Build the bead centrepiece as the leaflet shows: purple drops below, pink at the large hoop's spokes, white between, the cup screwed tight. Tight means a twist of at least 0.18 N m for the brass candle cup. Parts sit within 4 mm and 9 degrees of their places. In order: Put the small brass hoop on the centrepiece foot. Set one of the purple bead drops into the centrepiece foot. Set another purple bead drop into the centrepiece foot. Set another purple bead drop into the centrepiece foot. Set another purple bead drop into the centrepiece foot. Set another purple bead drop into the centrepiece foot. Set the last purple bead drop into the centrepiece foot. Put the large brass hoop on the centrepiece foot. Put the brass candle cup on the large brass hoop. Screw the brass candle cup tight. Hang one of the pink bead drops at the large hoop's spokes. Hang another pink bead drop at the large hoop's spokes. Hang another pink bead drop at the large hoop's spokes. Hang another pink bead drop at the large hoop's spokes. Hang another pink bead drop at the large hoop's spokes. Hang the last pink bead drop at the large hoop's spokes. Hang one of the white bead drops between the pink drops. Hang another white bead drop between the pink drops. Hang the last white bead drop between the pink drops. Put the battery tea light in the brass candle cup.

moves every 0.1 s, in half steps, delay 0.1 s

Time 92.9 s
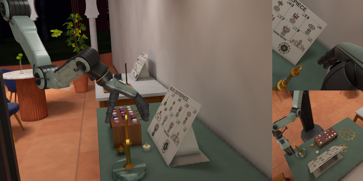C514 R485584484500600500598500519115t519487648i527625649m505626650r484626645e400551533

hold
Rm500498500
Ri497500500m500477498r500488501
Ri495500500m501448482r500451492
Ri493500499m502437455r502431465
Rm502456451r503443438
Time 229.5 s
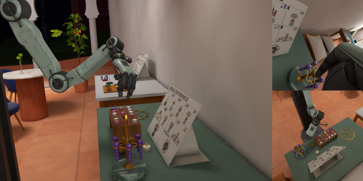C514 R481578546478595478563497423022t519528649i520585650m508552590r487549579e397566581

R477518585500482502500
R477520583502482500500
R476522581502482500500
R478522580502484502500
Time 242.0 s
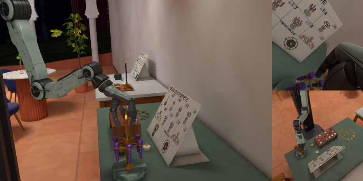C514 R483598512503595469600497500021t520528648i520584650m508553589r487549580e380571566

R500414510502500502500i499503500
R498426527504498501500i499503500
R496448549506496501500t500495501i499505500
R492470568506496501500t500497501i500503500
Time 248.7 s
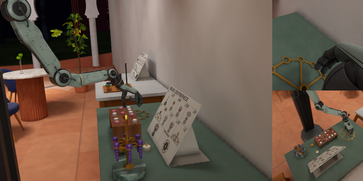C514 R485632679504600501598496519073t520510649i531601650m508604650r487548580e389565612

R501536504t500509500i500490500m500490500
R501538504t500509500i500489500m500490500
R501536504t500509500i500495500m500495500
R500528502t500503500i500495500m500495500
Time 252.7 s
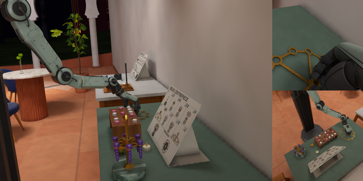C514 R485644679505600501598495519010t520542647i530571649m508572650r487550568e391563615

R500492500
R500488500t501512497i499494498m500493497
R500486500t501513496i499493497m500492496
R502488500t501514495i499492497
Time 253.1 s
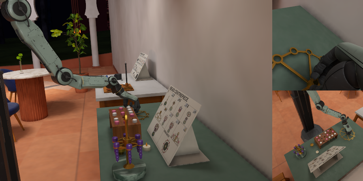C514 R485643679504600501598495519010t520542648i530572650m508571650r487551567e391564614

R502490500
R502492500
hold
R500496500
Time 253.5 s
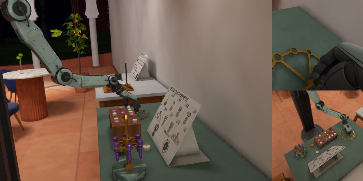C514 R485642679504600501598496519009t519543647i531572649m508571649r487551567e390564614

hold
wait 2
R500500500
R498502500t503513496m499492496
R498504500
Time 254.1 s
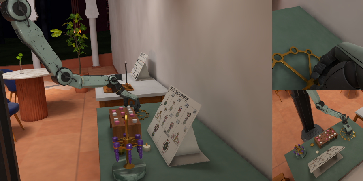C514 R485642679504600501598496519009t519543647i531572649m508571649r487551567e390564614

R500506498
R500508498
R500506500
R500504500
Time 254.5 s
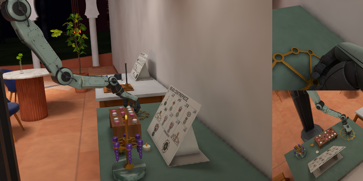C514 R485644679504600501598495519010t521542647i531572649m508571649r487551567e391564614

hold
hold
R498502500t501510497i499494498m500495498
Rt501503500i500498500m500499500
Rt501498501i499500500m500503501r500500501
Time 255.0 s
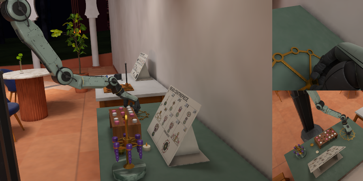C514 R486644679505600501598495519008t519543647i531572649m507569648r487551567e391563614

R498508498i500501500
Rt501496500m500504500
Ri500500499
Rt501496499i499502499m500504500
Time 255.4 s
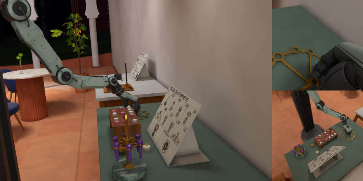C514 R485644679504600501598495519013t519541648i531575650m507572649r487551568e391563614

Rt501494501i499505500m500505501r500498504
Ri499505500m500505501r500499506
Rt500496501i500503501r500499507
Rm501502500r500499506
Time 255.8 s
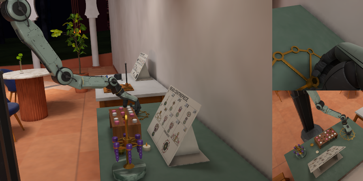C514 R485645679504600501598496519024t520535648i530579649m508577649r487550572e391564614

Ri500499500m501501500r500499505
Ri500499500r500499503
hold
hold
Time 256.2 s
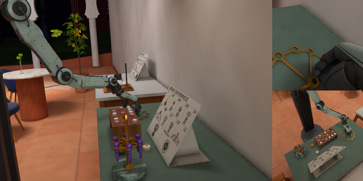C514 R485645679504600501598495519027t520533648i530580650m508579649r487548579e391563614

R500498502500498500500t500499501i500501500m500501501
R500498502500494500500t500497501i500502500m500503501
R500496502500488500500t500498500
R500496502500482500500i501500500m500501500
R501498504500478502500t500499500i500501500m500501500
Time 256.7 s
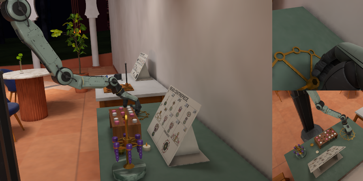C514 R485644680504600501597495524031t520531649i530581650m509581650r487548579e391564614

R501498504500474502500
R500498502500472502500t500499500
R500500502500472502500
R500500502500476500500i500499500
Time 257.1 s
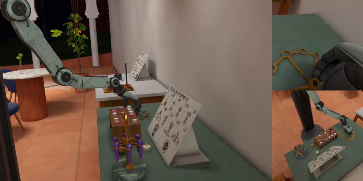C514 R485644681503600502590497543033t520530649i531582650m509582650r487548579e392564612

R500500500500480500500
R500502498500486500500t500501500
R500500500500492500500
hold
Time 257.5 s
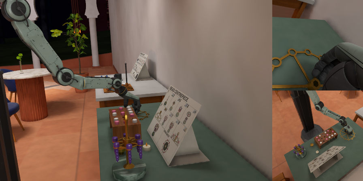C514 R485644681503600502583497556032t520530649i530581650m509582650r487548579e393564611

R500500498
hold
hold
Ri500499500m500499500
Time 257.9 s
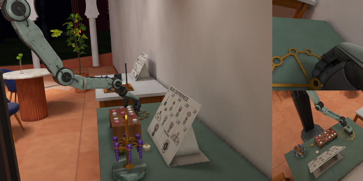C514 R485644681503600502582497557032t520531649i530581650m509582650r487548579e394564611

R500502500t500502500i500498500m500497500
R500504500t500503499m500498499
R502506500t500508498i500496499m499496498r500500498
Rt500502500i500498500m500498500r500500501
R500502500t500503500i500497500m500497500r500501500
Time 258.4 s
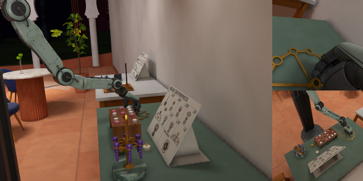C514 R485645681502600502582497557025t520535648i530579650m508579649r487548579e394563611

Rt501509498i499495499m500495499r500501497
Rt501515496i499492497m499492497r500500496
Rt499496501i500501500m500501501r500499502
Rm500502501
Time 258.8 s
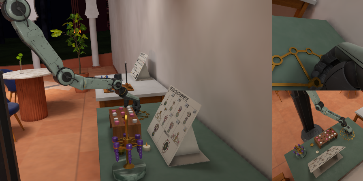C514 R485645681503600502582497557018t520539647i530576649m508576649r487549576e394563611

Rt500498501m500501501r500500503
Rt501507498i500497499m500497498r500501498
Rt501514496i499494498m500493497r500500496
Rt501514496i499493498m500493497
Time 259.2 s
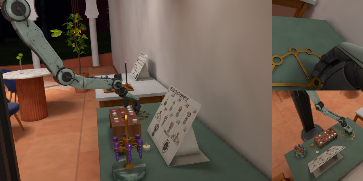C514 R485645681502600502582497557019t520538648i531577650m508576649r487549578e394563611

Rr500500497
Rr500500497
Ri499493498m500493498r500500497
Rr500501497
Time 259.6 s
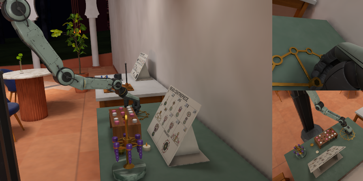C514 R485645681502600502582497557017t520540648i530576649m508576649r487549574e394563611

Rr500501497
hold
Rt501513496r500501497
hold
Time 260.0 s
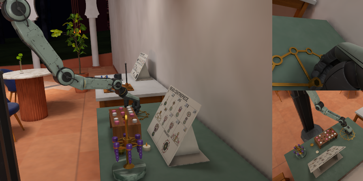C514 R485645681503600502582497557017t520539648i530576649m508575649r487550570e394563611

R500498500
R500496500r500502498
R500492500
R500486500m500494498
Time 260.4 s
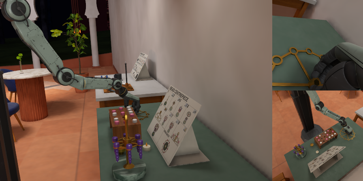C514 R485645681502600502582497557013t520542647i530574649m508574649r487552567e394563611

R500482500t501510497
R500482500i499495499m499493497
R500480500
R500482500
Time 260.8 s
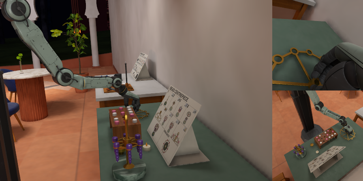C514 R485642681503600502582497557012t520543647i530573649m508574649r487552567e393564610

R502488500
R502492500
hold
hold
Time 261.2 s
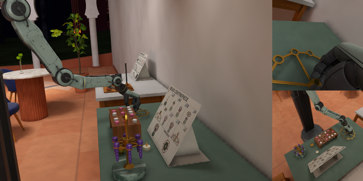C514 R485640681502600502582497557011t520543647i530573649m507574649r487552567e393564610

hold
R498496500
R498494500
R498494500
R500492500
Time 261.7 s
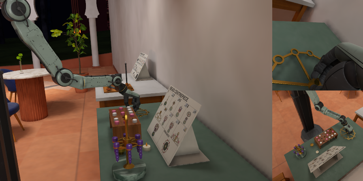C514 R485639681503600502582497557011t520543647i530573649m507574649r487552567e392564610

R500490498
R500490498
R500490498
R500486500
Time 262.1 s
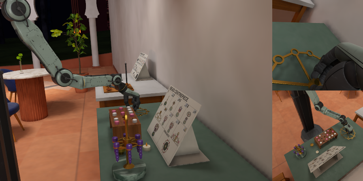C514 R485638680502600502582497557011t520543647i530573649m507574649r487552567e392565609

R500486500
R500490500t500510497
R500492500
R500490500
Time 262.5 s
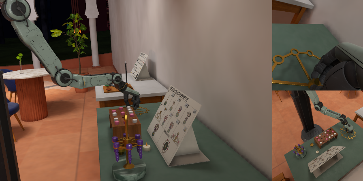C514 R485636681502600502582497557011t520543647i530573649m507574649r487552567e392565609

hold
R500496500
hold
hold
R500492498
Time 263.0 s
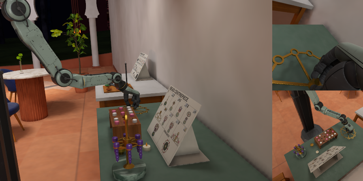C514 R485635681502600502582497557011t520543647i530573649m507574649r487552567e392565609

R498484498
R498474498502498500500
R498462498
R499450496502496500500
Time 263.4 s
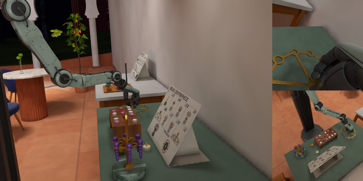C514 R485631680503600502581496558011t520543647i530573649m507574649r487552567e391565609

R499440494
R494432491502496498500
R490426485
R488428474500496500500t499509498i500495499m500492497
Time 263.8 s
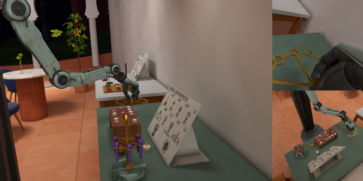C514 R484617679504600504580494560011t520543647i530573649m507574649r487552567e389567607

R486432464500496500500
R485438454502498500500
R482442448t500511496i499495498m500491496
R481446444500498500500
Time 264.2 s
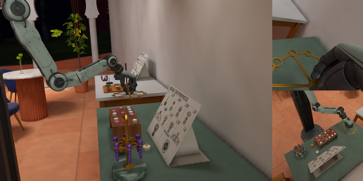C514 R481603670505600505578493562011t518542648i531572649m507574650r487552567e386569602

R481454442
R486458437500498502500
R488462435500498502500
R489464433500498500500
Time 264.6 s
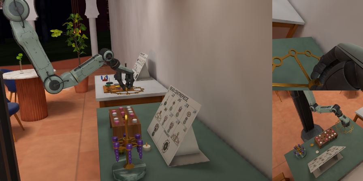C514 R477593657505600506577492563011t518543647i530571649m507573649r487552567e382571597

R489466433t501512497i499495499
R493466432
R495468432498498502500
R495470430
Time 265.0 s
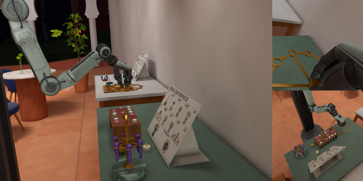C514 R475585642506600507577491563011t518543648i530571649m507574650r487552567e380572592

R495472428500498500500
R494474426
R496476424
R498478423
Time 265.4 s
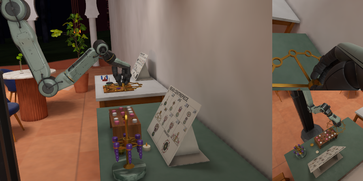C514 R474579626506600507576491564011t518543648i530571649m507574650r487552567e380573587

R498478423500498500500t502512496m500490496
R498480423
R498482423
R500482421
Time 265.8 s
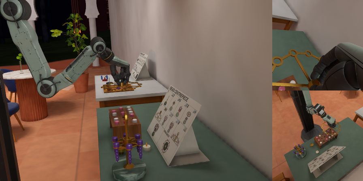C514 R474575609506600508575490565010t519543648i530571649m507573650r487552567e381572582

R500482423
R500486425
R502490425500498500500
R502492423
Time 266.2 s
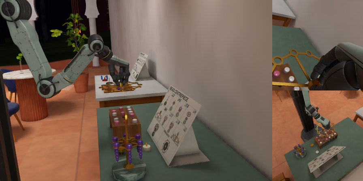C514 R474572592506599508575490565010t519543648i530571649m507573650r487552567e384571577

R502492423
R502492425
R502494425
R502496425
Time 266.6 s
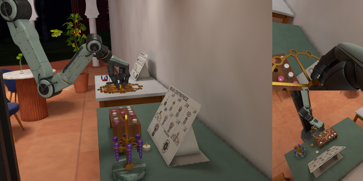C514 R474571575506599508575490566010t519542648i530571649m507573650r487552567e387570570

R500494425
R502496425
R506496424500498500500
R507496426
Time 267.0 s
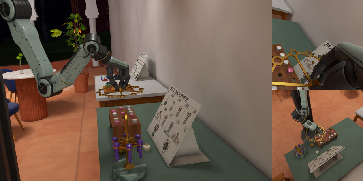C514 R475571558506599508574490566010t519543648i530571649m507573650r487552567e390567563

R507494428
R505494426
R504494424
R507496426
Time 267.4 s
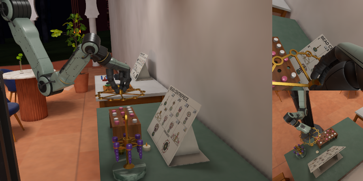C514 R476570541506599509574489566010t519542648i530571649m507573650r487552567e394563554

R509498426
R510500423
R510500423
R509502426
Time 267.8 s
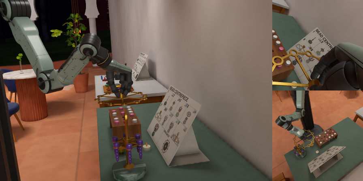C514 R478570524506599509574490566010t519543648i530571649m507573650r487552567e398558545

R509504426
R509504432
R508504438
R506504450
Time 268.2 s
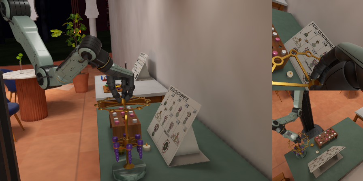C514 R481572508506599509574489567010t519543648i530571649m507573650r487552567e401551535

R506502463
R504500475
R502498486
hold
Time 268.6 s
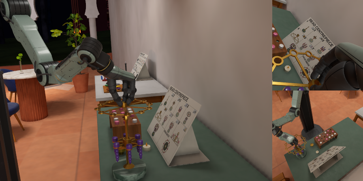C514 R482573500506599509574490566010t519543648i530571649m507573650r487552567e403546530

hold
hold
R500498500
R502500498
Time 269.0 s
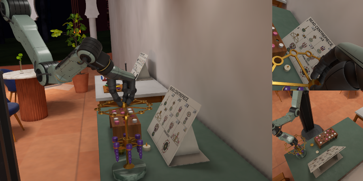C514 R482573500506599508574490566010t519543648i530571649m507573650r487552567e403546530

R503502495t502512496m500490495
R503504493502502498500
R505506491
R505508491500502498500
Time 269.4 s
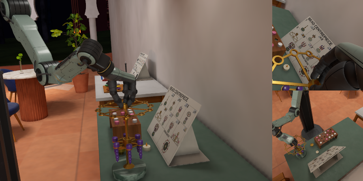C514 R483574499507599509575489566010t520542648i530571649m508573650r487552567e403546529

R503510493
R500514498
R498514500
R496512501
